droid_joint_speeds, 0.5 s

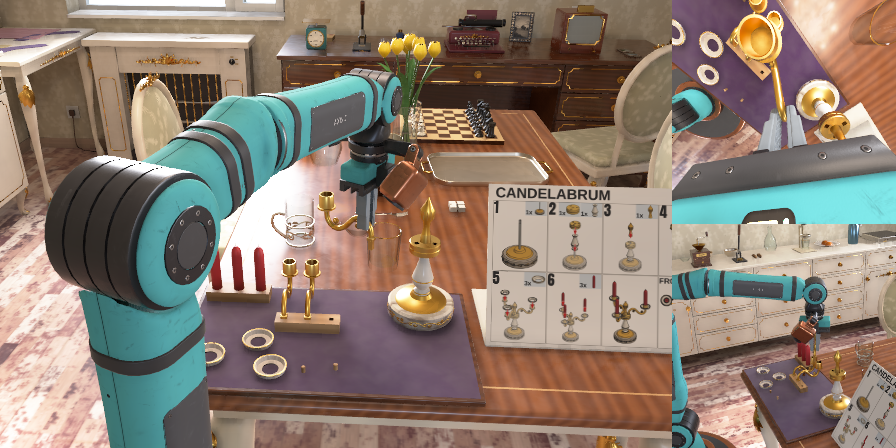R joints 46 -4 100 1 83 97, 456 -398 231, 1 1 -100, 61 -80 0, 10. Camera -440 -2 730, 83 -31 -46, -35 -94 0

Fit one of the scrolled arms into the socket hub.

[0.15, 0.12, -0.26, 0.00, 0.16, -1.36, 1.00]
